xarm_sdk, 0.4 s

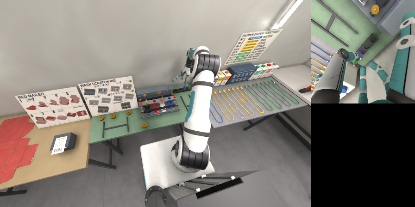R 667 -279 175, -1 2 -100, 97 -25 -1, 33, tips 0 -24 147, 113 -36 129, 14 20 146, -15 20 147, -112 -37 129. Base. Head -14 54. Camera 14 167 837, 56 -14 -81, -25 -97 0
arm.set_servo_cartesian([666.7, -278.9, 174.6, -179.3, -0.8, 75.4])
arm.set_gripper_position(178)
arm.move_thumb(0.0, -24.4, 146.7)
arm.move_index(112.7, -36.2, 129.1)
arm.move_middle(14.4, 19.7, 146.2)
arm.move_ring(-14.6, 20.0, 146.7)
arm.move_little(-112.5, -36.7, 129.0)
base.move(0.0, 0.0, 0.0)
head.move(-14.3, 54.4)

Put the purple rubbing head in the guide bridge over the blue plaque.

arm.set_servo_cartesian([683.3, -320.9, 128.2, -179.2, -0.3, 78.4])
arm.set_gripper_position(176)
arm.move_thumb(0.0, -24.1, 146.6)
arm.move_index(112.3, -36.3, 129.7)
arm.move_middle(14.6, 19.9, 146.3)
arm.move_ring(-14.5, 19.7, 146.5)
arm.move_little(-113.2, -37.0, 129.7)
base.move(-0.2, 0.0, 0.0)
